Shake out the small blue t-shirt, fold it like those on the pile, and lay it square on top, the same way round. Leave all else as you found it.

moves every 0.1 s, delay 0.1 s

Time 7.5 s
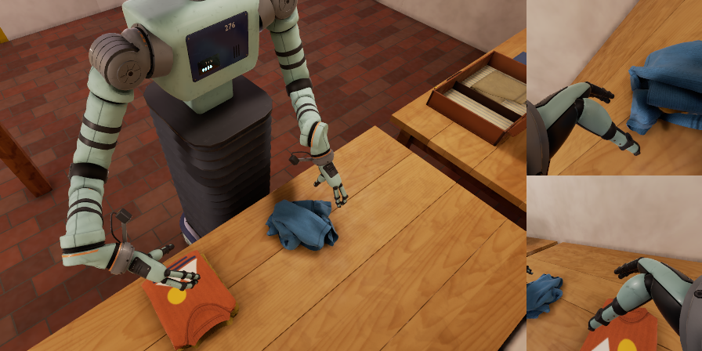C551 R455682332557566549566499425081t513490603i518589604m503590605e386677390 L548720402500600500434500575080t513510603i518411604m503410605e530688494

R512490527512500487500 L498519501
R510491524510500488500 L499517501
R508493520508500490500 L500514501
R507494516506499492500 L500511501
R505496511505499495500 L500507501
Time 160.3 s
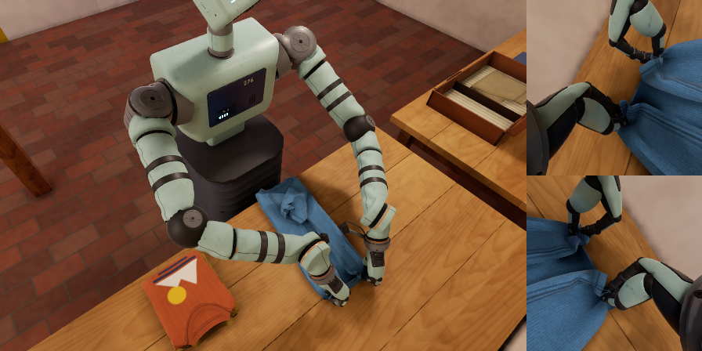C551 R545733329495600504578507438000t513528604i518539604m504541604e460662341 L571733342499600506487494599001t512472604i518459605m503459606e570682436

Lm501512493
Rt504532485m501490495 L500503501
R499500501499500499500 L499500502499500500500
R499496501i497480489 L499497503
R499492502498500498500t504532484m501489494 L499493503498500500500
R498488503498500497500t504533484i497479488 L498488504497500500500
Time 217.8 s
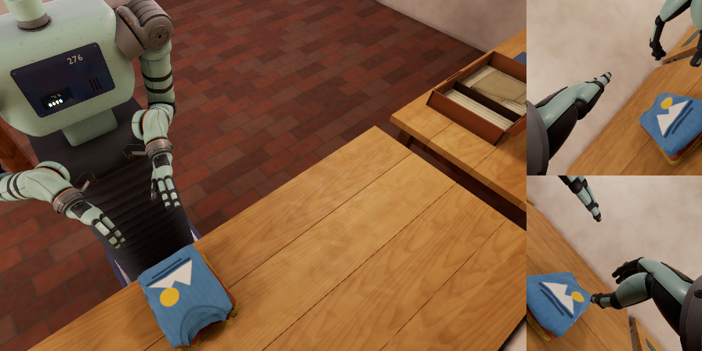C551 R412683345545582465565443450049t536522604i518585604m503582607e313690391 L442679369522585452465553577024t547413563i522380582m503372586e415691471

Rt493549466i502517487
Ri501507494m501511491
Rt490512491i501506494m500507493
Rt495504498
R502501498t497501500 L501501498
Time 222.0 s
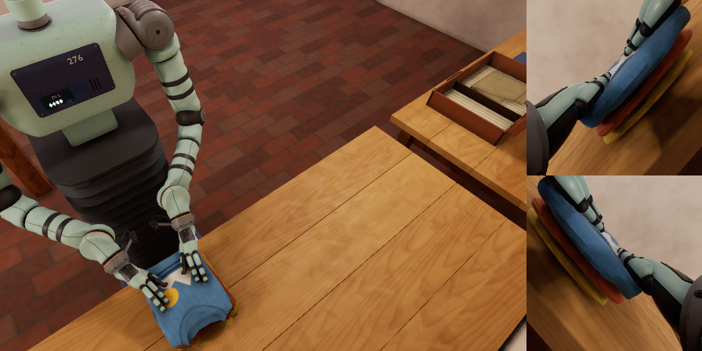C551 R425733329532591472569458441026t546587563i522621581m504629585e326691378 L451733350519591462459542581025t547413563i522380581m503372586e441690458

L500500501500500500500
hold
Ri500499501
hold
Ri500498501 L500500500
R499500500 L499501500
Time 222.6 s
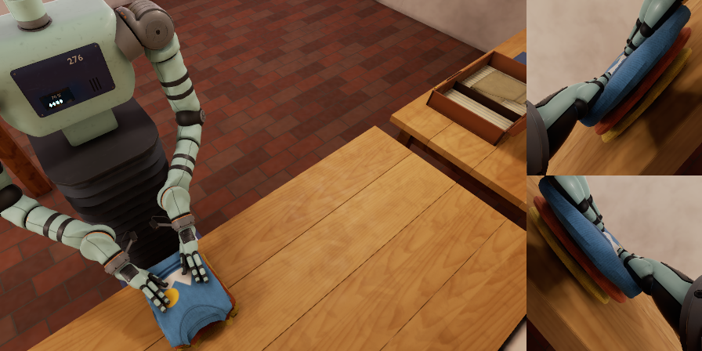C551 R425734329532591472569458441026t546587563i522621581m504629585e326691378 L451734350519591462458542580025t547413563i522379581m503371586e440690458

R499501500m500499501 L499501501
Rt500501500
R500500501i500499502 L500500500m501500500
Rt500501500i500498502 L500501500t500500499
R500501500i500499502
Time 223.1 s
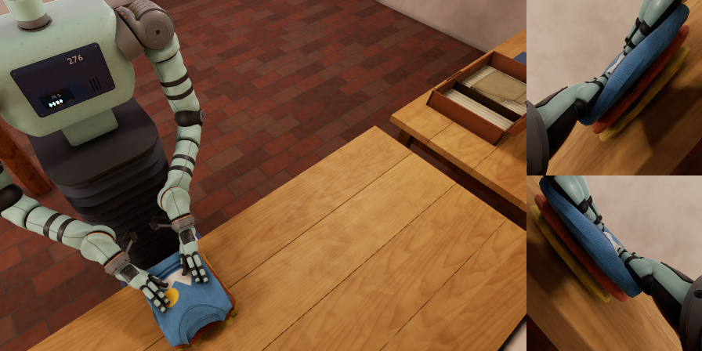C551 R425734329532591472569458441025t546587563i523620581m504629586e326691378 L451735350519591462458542580025t547413563i523379581m504371585e440690458

L500501501i500501501
Rt501500500
R500500501 L500501500
R500501501 L500501500t500499501i500502502
R500501500t501500500 L500501500
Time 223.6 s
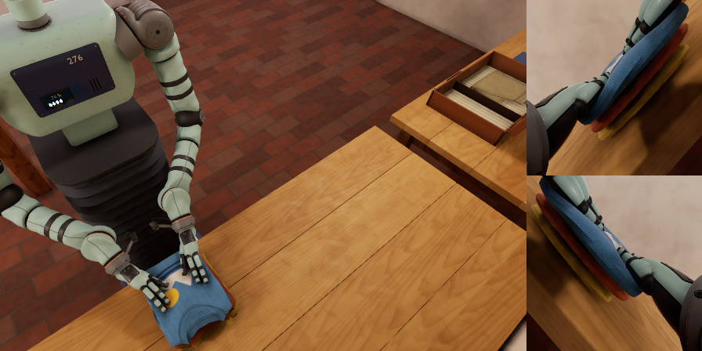C551 R425735330532590472569457441025t547587562i523621581m504629586e327691379 L451735350519590462458543580025t546413562i523379580m504371585e440690457

R499501500t499500500 L500501501
R499501500 L500501501i499502503m500501501
Rm499500501 L500501500
L500501500i499503504
Ri499498502 Lm499501502
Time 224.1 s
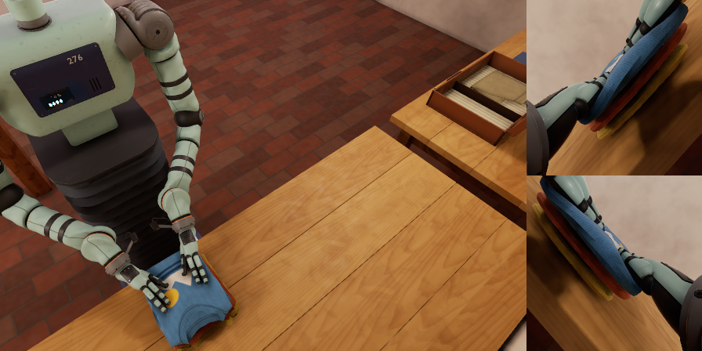C551 R425735330533590472569457441025t546587562i523621581m504630585e327691379 L451736350519590462458543580025t547412562i522378580m504370585e439690457

Rm500499500
Rm500500499 Lt500501501i500504504m500502503
Lm500501502
Li500504504m500501501
Li500504504
Lm500500499
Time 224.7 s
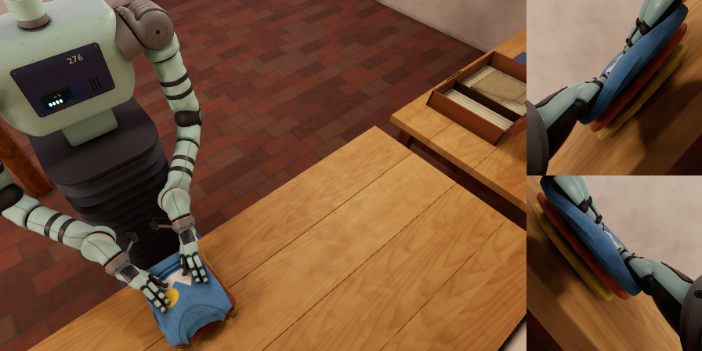C551 R425735330533590472569457441025t546587562i522620581m503629586e327691379 L451735350519590462458543580025t546413563i522379581m503371586e439690457

Li500504504
Rm500501497
Rt501500501m501501497 Li500503505
Rm501501496 Lm500500498
Lm500500498
Ri500498502m500502495 Lm500500497
Rm500500498 Li500503503
Rm500501500 Lm500499495
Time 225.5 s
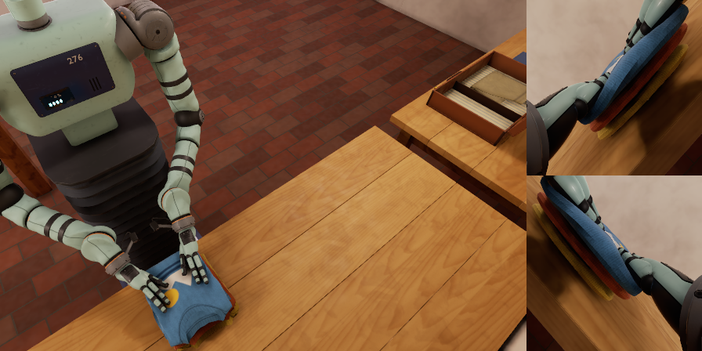C551 R425735330533590472569457441026t547587563i522621581m504630582e327691379 L451735350519590461458543580025t546413563i522379581m503371586e439690458

Lm500500498
Li500504504m500501500
Ri500498503m500498504 Lm500501502
Lt499500500m500501504
Lt498500500m500500502
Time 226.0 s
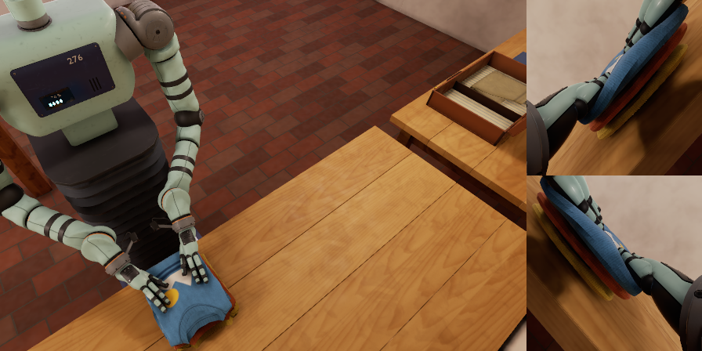C551 R425735330533590472569457441026t547587563i523621581m504631583e327691379 L451736350519590462458543580025t546413563i523379581m504371582e439690457

Rt499500500 Lt498499500m500501503
Lt497499500i500505505
R500497500 L500498500
R500493500i499498502m499499500 L500494500m500501502
R500490499501501501500 L501490501t498500500
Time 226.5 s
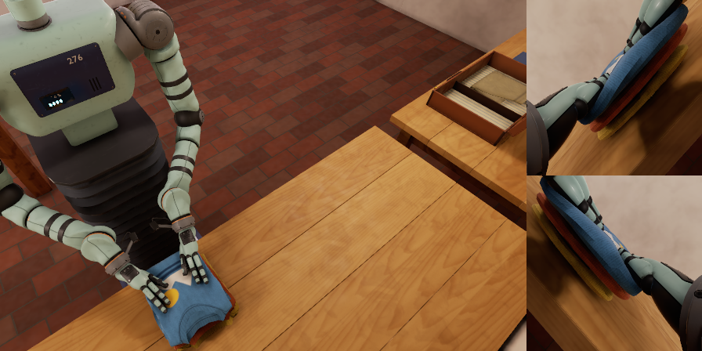C551 R425735330533590472569457441025t546587562i523620582m504630585e326691379 L451735350519590462458543580024t544412562i523380582m503371585e440690457

R501486499 L501486500502500500500t499500500
R501483500501500501500t501500500 L500484500t502500500i499501501m500500499
R501482499i500501498 L500482499501500501500i499498499m500499498
R502484497501500502500i501502498 L502483498502500501500i500497497m500499499
R504485495502500503500 L503485495503500501500t503501500i500497497
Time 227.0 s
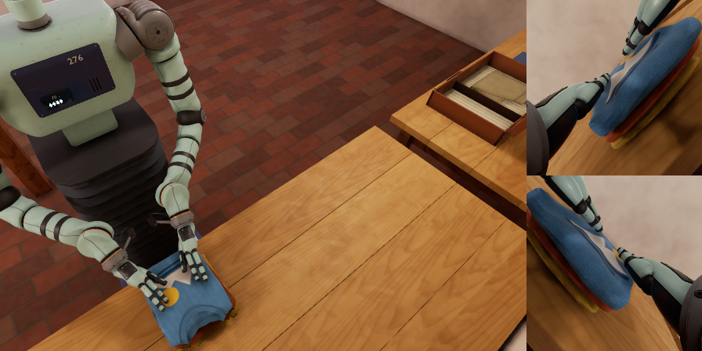C551 R426728329531591474569459440024t547587562i522619583m503629585e326690377 L452728349519591464458541581022t544412562i522383585m503371586e441690458

R508487492502500503500m501500501 L506486491503500501500t502501500e511496488
R511488488502500503500 L509488488503500502500m500501500e518494484
R511492487503500503500 L510492486503500502500m500499499e521492481
R511497487503500503500 L510496485504500502500
R510502487502500503500 L510501486504500502500m500499498
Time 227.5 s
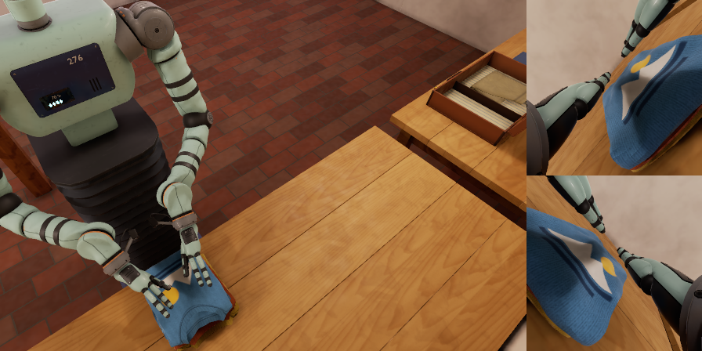C551 R430722324525594478571466438025t547587562i523621581m504629586e331689369 L456723344516594469457535583024t546413562i522380582m503372587e448687451

R508506488502500502500 L508505487503500501500m500499498
R505509492502500502500 L505509492502500501500m500500499
R502510497 L503511497m500501501
R501511500 L501511500
R500512501e500498494 L500512501m500501501
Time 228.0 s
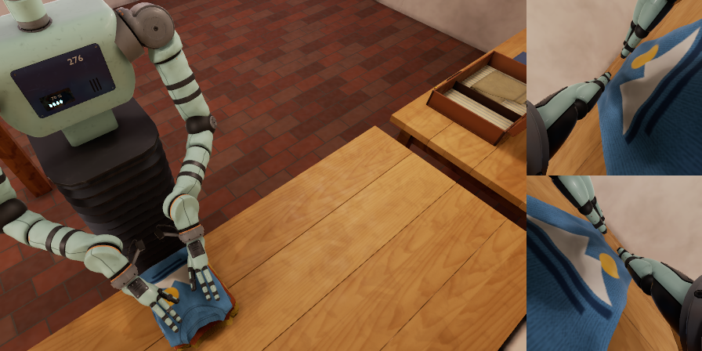C551 R434727318521596481573472437025t547587562i523621581m504629586e337687364 L460727338514596474456529585025t547413562i522380582m503370584e451685443

R499510501e499496491 L499510501
R499507500e499497493 L499507500
Re500498496
hold
hold
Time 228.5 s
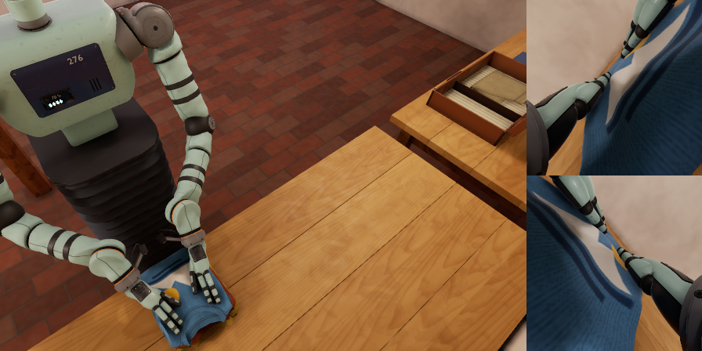C551 R434732318522596481572471437025t547587562i523621581m504629586e337686362 L460732338514596474456529585025t547413562i522380582m503371585e450685443

hold
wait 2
R499500501 L500500501
R499501501 L500501501
R500501501 L499502501
hold
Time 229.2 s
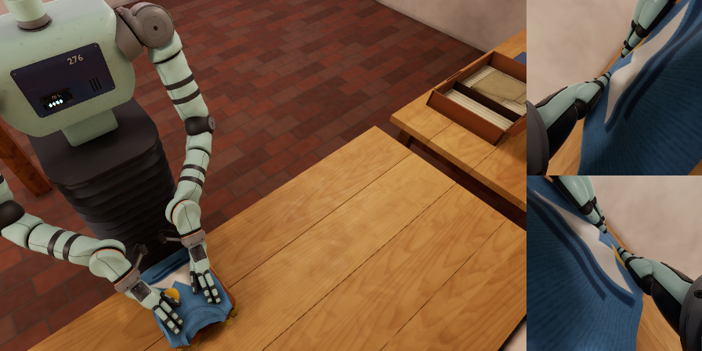C551 R434732318522596481572471437025t547587562i523621581m504629586e337686362 L460733338514596474456529585025t547413562i522379581m504371585e450685443

R500500500t499500500m499500500 L500501500m500500501
R500501500i499499500
Lm500501502
R499500501 L500501501i501501500m500502502
Ri500499501m500499501
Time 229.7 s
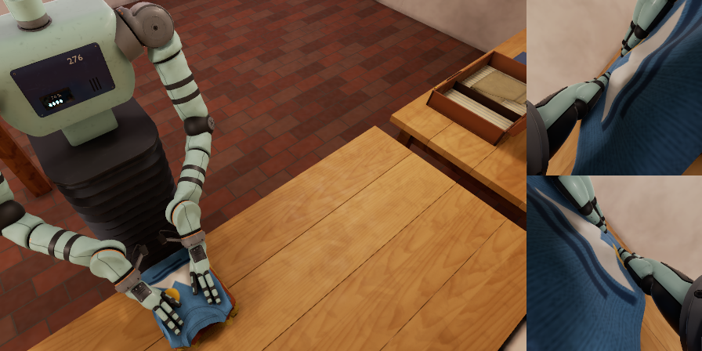C551 R434733318522596481572471437025t546587562i522621580m503630585e338686362 L460733338514595474456530585026t547413562i522379581m504370585e450685442

R500501500 Li501501501m500502502
R500501500i500499502m500498501 L499501501
Rt501500500 Li500501502m500503503
Rm500498502 L500501500
Ri500498503 Lm500503504
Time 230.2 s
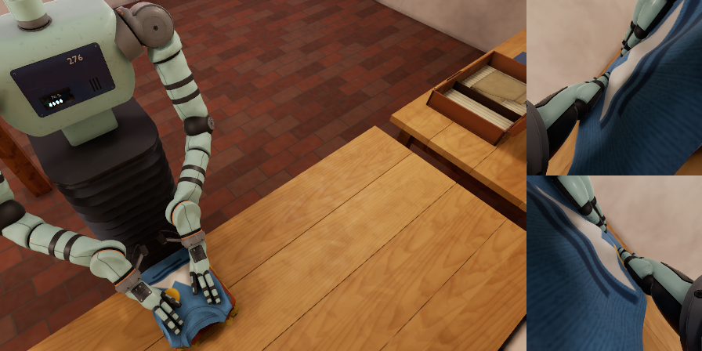C551 R434733318522596481572471437026t547587562i522621580m504629584e338686362 L459734338514595473456530585026t546413562i523379580m504370584e450685443

Rm500498503 Li500502503m500504504
Lm500504505
Ri500498502m500497503
Ri500498502 Li500502502
Rm500497503 Lm500504505
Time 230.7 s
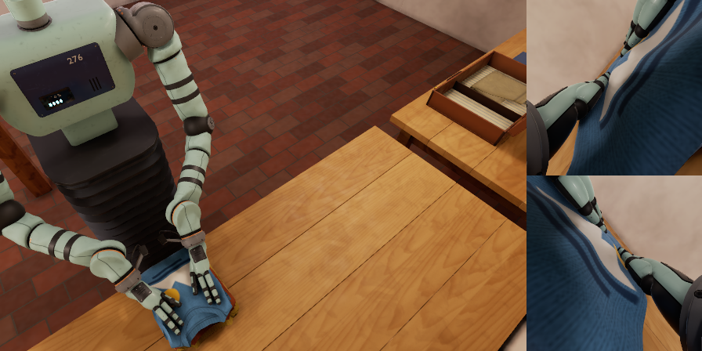C551 R434733318522596481572471437025t547587562i522621581m504629585e338686362 L460734338514595473456530585025t546413562i523379581m503370585e450685442

Rt499500501
Li500502501m500505505
Ri500498502 L500500501t499500500
R499497501t501500500 L500497501
R499492501m500498504 L500493501502500501500t498500500m501504504
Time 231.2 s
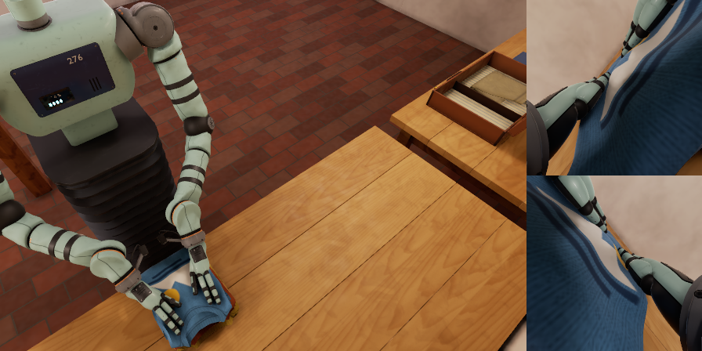C551 R434733318522596481572471437025t547587563i522621581m504629585e338686362 L460733338514595473456530585024t546413562i522380581m503371586e450685443

R499486500 L499486501t498499500i500501502
R499481501m500499501 L499480501t499499500i500501502
R499476501t499500500i500501499m500501499 L500475502501501500500t502500500i500499500m500499500
R499472501m500502497 L500472502i500499499m500497497
R498471501501499501500 L501471504502501501500
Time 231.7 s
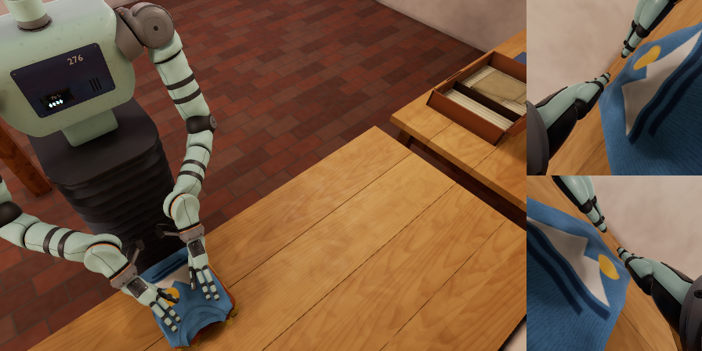C551 R434724318522596481572471437024t547587563i522619583m504628587e336686361 L460724339513596475457528586023t546412562i522380582m504373588e451685444

R496471501502499502500i500501499 L502471506e509497501
R493471501502499502500 L504472509503501501500m499500500
R491472501502499503500 L505473512504501502500m499497497
R490472502502498503500e497496491 L506473514503501502500
R489472502502498503500e497496491 L505473514503501501500
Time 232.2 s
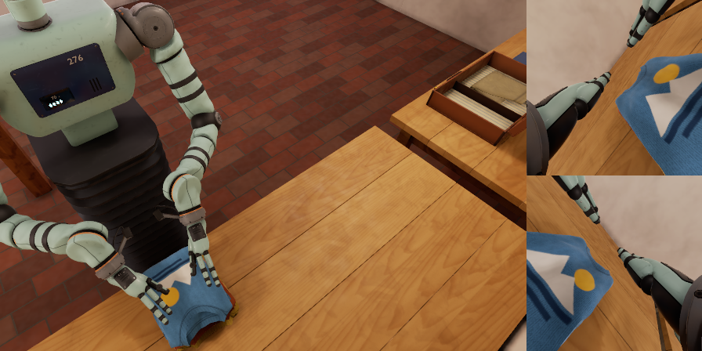C551 R430709319518597485575477438025t546587563i522621581m504629585e335685358 L462709343510597480457523588023t547413562i522380582m503373588e455684445

R490472502503499503500e500497493 L505473513504501501500
R491472501503500503500e504497493 L504472511504501502500
R491472500503500503500 L503472510504501502500
R491472500502499504500 L503472510504501502500
R491472501502499504500 L502471509504500502500
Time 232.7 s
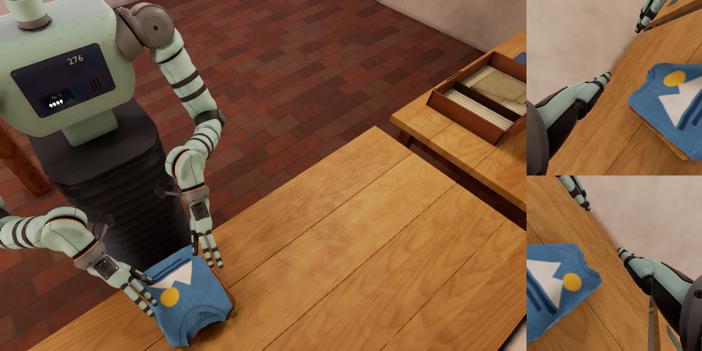C551 R425694319513599490577484439025t546587563i522621581m504629585e335683354 L464694350506599486459516590024t547413562i522380582m503371586e458683446

R491472501503500503500 L502471509504500501500
R491475500503500503500 L501474508504501501500
R492479500502500503500 L501479507503501501500
R495484501501500502500 L501484505502500501500
R497489501501500502500 L500488504502500501500
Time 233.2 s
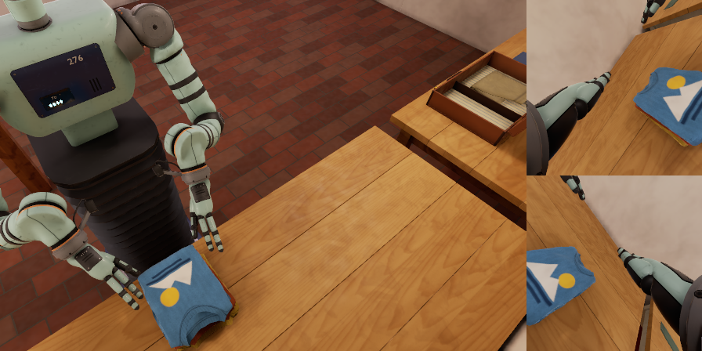C551 R420681319508600494578490439025t546587563i522621581m504629585e339681351 L465681354504600492460509591024t547413562i522380582m503371586e458681440

R498493500 L499492502
hold
R499498501
L500499501
hold
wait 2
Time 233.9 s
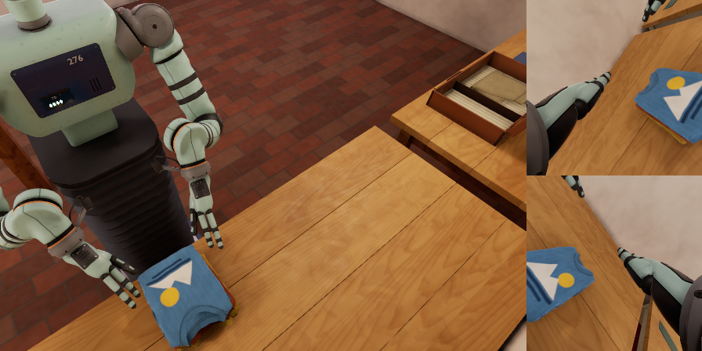C551 R420679319506600495579492439025t546587563i522621581m504629585e341680351 L465679355503600493460507591024t547413562i522380582m503371586e457681438

R499500502
hold
hold
R500498500
hold
R498498502 L499499503
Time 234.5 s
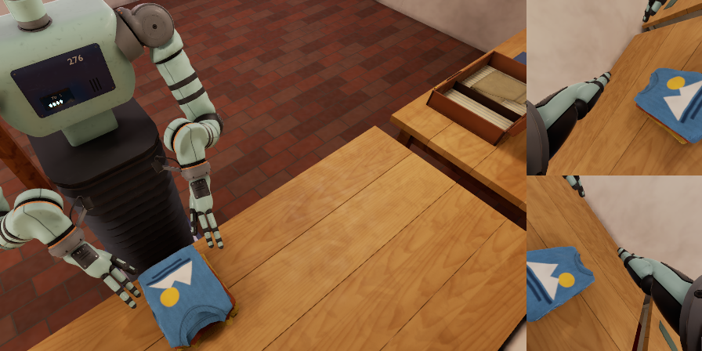C551 R420679319506600495579492439025t546587563i522621581m504629585e341680351 L465679355503600493460507591024t547413562i522380582m503371586e457681438

R496497504499500499500 L498498506499499499500
R493496506498500498500 L496496509498499499500
R489495508497499497500 L495495513496500498500
R486495510497499496500 L494495516495500498500e502504518
R485495511497500496500 L493495517495500498500
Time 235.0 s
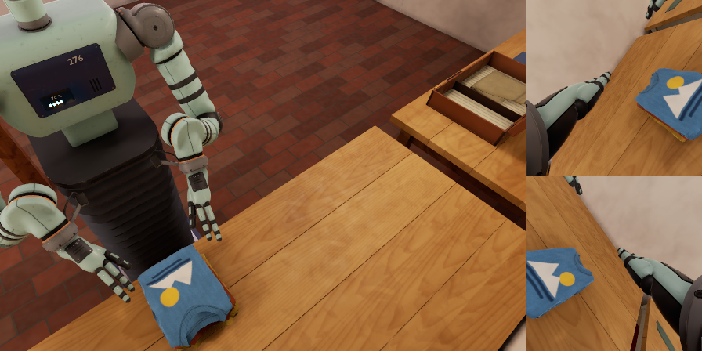C551 R416678321510599492579487440025t546587563i522621581m504629585e338682352 L463678359505599489459513591024t547413562i522380582m503371586e456682442

R486495510497500496500 L494495516495500498500
R487495510497500496500 L494495516496500498500
R486494510497500496500 L494495516496500498500
R486494510497500496500 L493495516495500498500
R486495510497500496500 L493495516495500498500
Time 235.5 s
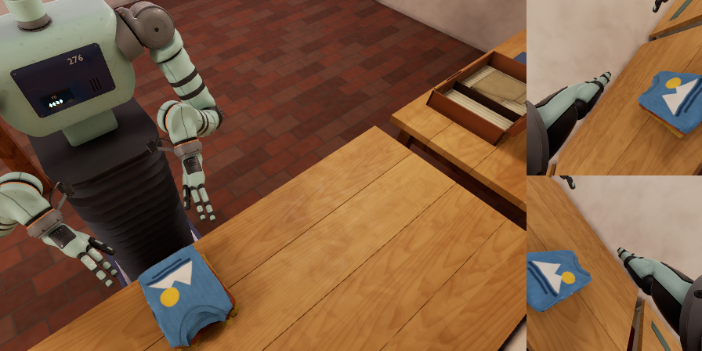C551 R409675327518597486577477441025t546587563i522621581m504629585e328684357 L460676367509597479460523589024t547413562i522380582m503371586e456685452

R486495511497500496500 L494495517496500498500
R487495509497500497500 L494495515496500498500
R491496507498500497500 L496496511497500498500
R495497504 L498498507
hold
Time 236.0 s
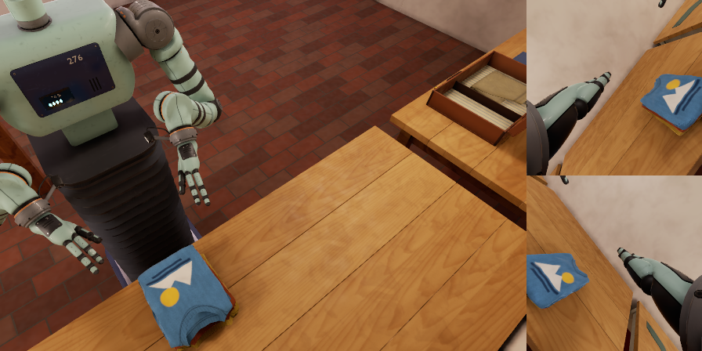C551 R403674331525595481575469442025t546587563i522621581m504629585e319686362 L457674374513595472461531587024t547413562i522380582m503371586e454686462

R499499501
hold
hold
L499498501
hold
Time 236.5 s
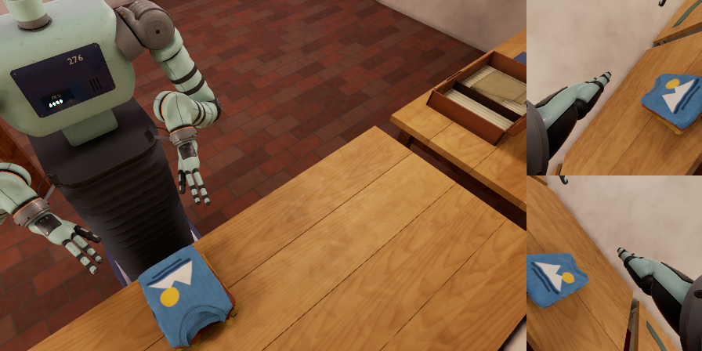C551 R402674331525595481575469442025t546587563i522621581m504629585e318686363 L457674375513595473461530587024t547413562i522380582m503371586e454686463

hold
hold
hold
hold
hold
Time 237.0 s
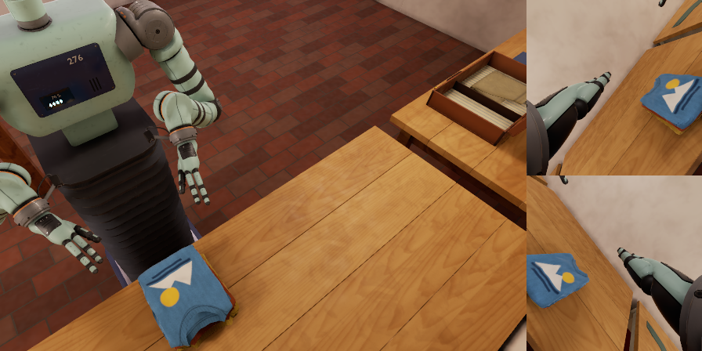C551 R402674331525595481575469442025t546587563i522621581m504629585e318686363 L457674375513595473461530587024t547413562i522380582m503371586e454686463

done
